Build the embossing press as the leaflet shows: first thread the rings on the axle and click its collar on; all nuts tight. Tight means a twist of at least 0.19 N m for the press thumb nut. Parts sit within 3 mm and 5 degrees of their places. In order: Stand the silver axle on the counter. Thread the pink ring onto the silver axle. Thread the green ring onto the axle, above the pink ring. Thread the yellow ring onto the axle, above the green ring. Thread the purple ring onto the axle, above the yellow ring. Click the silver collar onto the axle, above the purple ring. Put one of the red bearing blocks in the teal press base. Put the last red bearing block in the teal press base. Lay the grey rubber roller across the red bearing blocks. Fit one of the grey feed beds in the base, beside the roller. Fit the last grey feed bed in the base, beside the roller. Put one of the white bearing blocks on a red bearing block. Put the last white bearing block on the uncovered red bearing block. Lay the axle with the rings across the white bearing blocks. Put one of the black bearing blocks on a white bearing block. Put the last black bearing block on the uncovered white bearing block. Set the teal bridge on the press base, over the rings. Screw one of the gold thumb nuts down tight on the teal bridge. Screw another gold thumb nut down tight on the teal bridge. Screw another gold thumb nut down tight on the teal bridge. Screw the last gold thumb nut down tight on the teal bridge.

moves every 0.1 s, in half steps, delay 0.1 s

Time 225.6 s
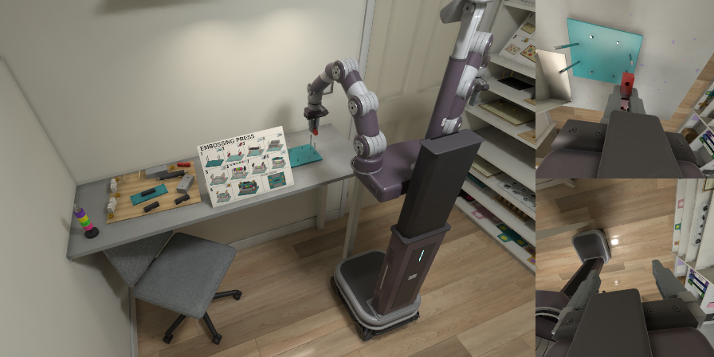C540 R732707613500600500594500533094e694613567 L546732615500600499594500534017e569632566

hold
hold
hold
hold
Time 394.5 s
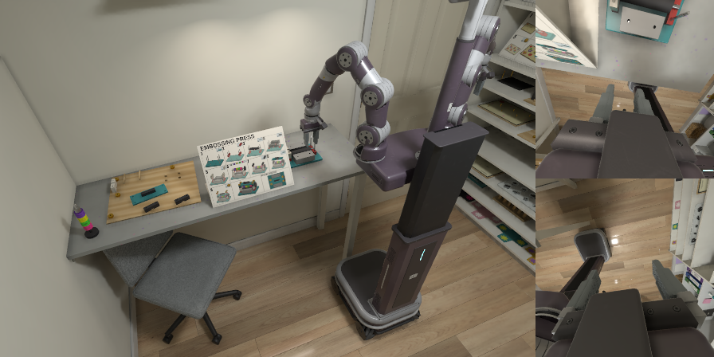C540 R733693614500600500594500533094e696599568 L539720564500600501594500533037e570607537

L517486440
L512490462
L506496483
hold
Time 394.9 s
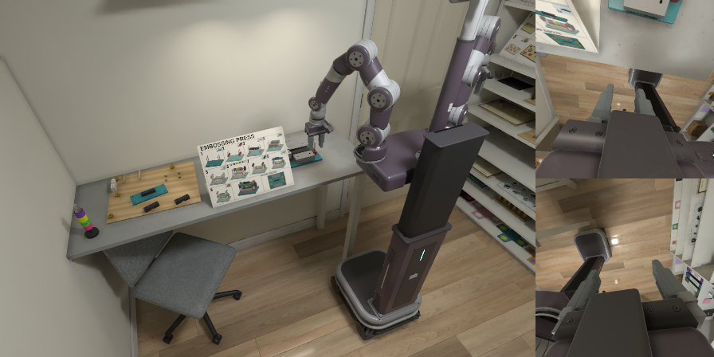C540 R733693613500600500594500533094e696599568 L542718555500600501594500533040e574604531

L498500499
hold
hold
hold
B500501500
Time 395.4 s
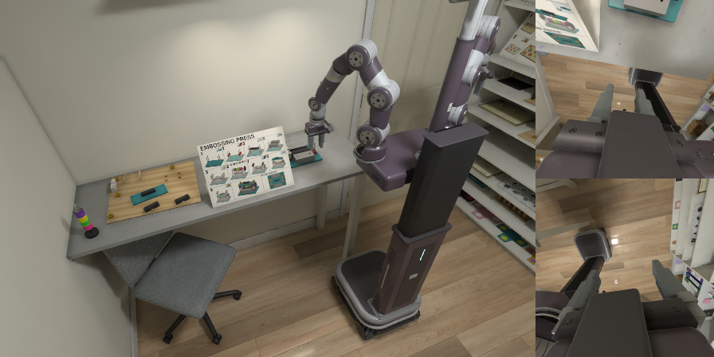C540 R733693614500600500594500533094e696599568 L542718555500600500594500533040e574604532

B501506500
B501512500
B502518500
B502524500
